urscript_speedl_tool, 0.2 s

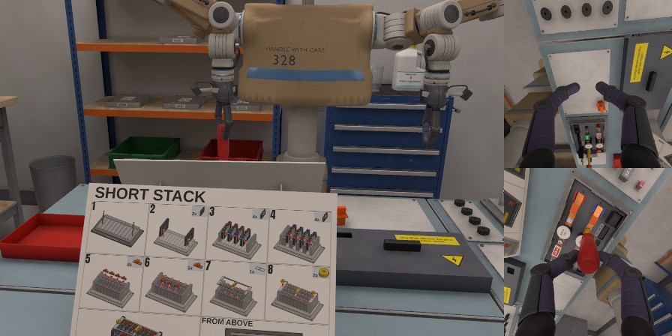R -77 318 1243, 0 100 0, -36 -1 93, 23, tips 0 -19 145, 0 20 146. L 460 311 1153, 0 100 0, -13 0 -99, 24, tips 0 20 146, 0 -20 146. Base. Camera 537, 0 32 95, 100 -1 0

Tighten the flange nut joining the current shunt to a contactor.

speedl(in_tool([-0.004, -0.001, -0.027, 0.03, -0.01, -0.15]), a=5) # right
rq_move(239) # right
set_thumb([0.000, 0.000, 0.000]) # right
set_index([0.000, 0.000, 0.000]) # right
speedl(in_tool([0.002, -0.001, 0.000, 0.00, 0.00, 0.00]), a=5) # left
rq_move(206) # left
set_thumb([0.000, 0.000, 0.000]) # left
set_index([0.000, 0.000, 0.000]) # left
set_base([0.000, 0.000, 0.00])
